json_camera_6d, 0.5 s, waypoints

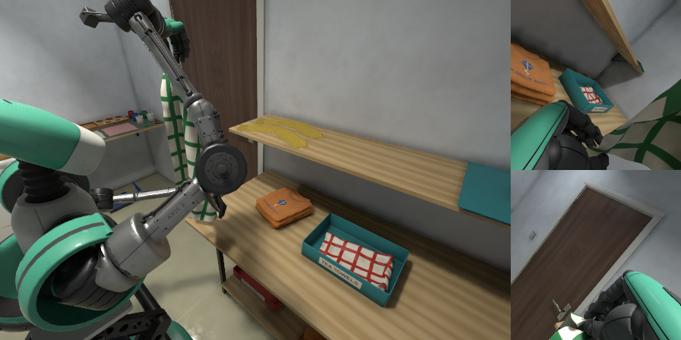R -228 -304 633, 4 41 91, 2 -91 41, 0, tips 15 38 125, 22 50 126, 4 49 126, -12 47 121, -28 49 109. L -154 170 921, 38 57 -73, -92 20 -33, 10, tips 15 -34 125, 21 -60 126, 4 -60 126, -12 -59 122, -28 -63 109. Base. Camera 786, -1 -86 -51
{"right": {"position": [-0.228, -0.304, 0.633], "rotation": [-0.999, -0.006, 0.046, 0.025, -0.910, 0.414], "gripper": 0.000, "thumb": [0.015, 0.038, 0.125], "index": [0.022, 0.050, 0.126], "middle": [0.004, 0.049, 0.126], "ring": [-0.012, 0.047, 0.121], "little": [-0.028, 0.049, 0.109]}, "left": {"position": [-0.154, 0.170, 0.921], "rotation": [0.038, -0.799, -0.600, -0.924, 0.201, -0.326], "gripper": 0.010, "thumb": [0.015, -0.034, 0.125], "index": [0.021, -0.060, 0.126], "middle": [0.004, -0.060, 0.126], "ring": [-0.012, -0.059, 0.122], "little": [-0.028, -0.063, 0.109]}, "base": [0.000, 0.000, 0.000]}

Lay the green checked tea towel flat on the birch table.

{"right": {"position": [-0.228, -0.305, 0.633], "rotation": [-0.999, -0.006, 0.047, 0.024, -0.910, 0.414], "gripper": 0.000, "thumb": [0.019, 0.073, 0.109], "index": [0.019, 0.030, 0.116], "middle": [0.005, 0.041, 0.120], "ring": [-0.012, 0.047, 0.121], "little": [-0.028, 0.050, 0.109]}, "left": {"position": [-0.155, 0.167, 0.924], "rotation": [0.038, -0.799, -0.600, -0.923, 0.201, -0.327], "gripper": 0.000, "thumb": [0.015, -0.045, 0.125], "index": [0.021, -0.049, 0.125], "middle": [0.004, -0.048, 0.126], "ring": [-0.012, -0.048, 0.121], "little": [-0.027, -0.053, 0.109]}, "base": [0.000, 0.000, 0.000]}
